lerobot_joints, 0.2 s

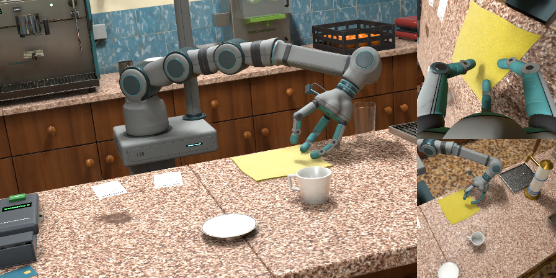R joints -49 73 -3 32 -30 110 -44, 581 360 35, 2 -69 -72, -2 72 -69, 56, tips 0 -38 179, 33 19 179, -33 19 179. Camera 2133 -263 561, -94 21 -28, 25 96 -10
{"j1.pos": -49.3, "j2.pos": 73.3, "j3.pos": -3.0, "j4.pos": 32.5, "j5.pos": -29.7, "j6.pos": 110.1, "j7.pos": -44.2, "grip.pos": 31, "thumb_x.pos": 0.0, "thumb_y.pos": -38.0, "thumb_z.pos": 178.8, "index_x.pos": 32.8, "index_y.pos": 19.1, "index_z.pos": 179.2, "middle_x.pos": -33.1, "middle_y.pos": 18.7, "middle_z.pos": 179.1}

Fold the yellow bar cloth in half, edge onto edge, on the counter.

{"j1.pos": -49.3, "j2.pos": 73.3, "j3.pos": -2.7, "j4.pos": 32.8, "j5.pos": -29.5, "j6.pos": 109.4, "j7.pos": -43.9, "grip.pos": 30, "thumb_x.pos": 0.0, "thumb_y.pos": -37.4, "thumb_z.pos": 179.2, "index_x.pos": 32.7, "index_y.pos": 19.1, "index_z.pos": 179.3, "middle_x.pos": -33.1, "middle_y.pos": 19.2, "middle_z.pos": 179.4}
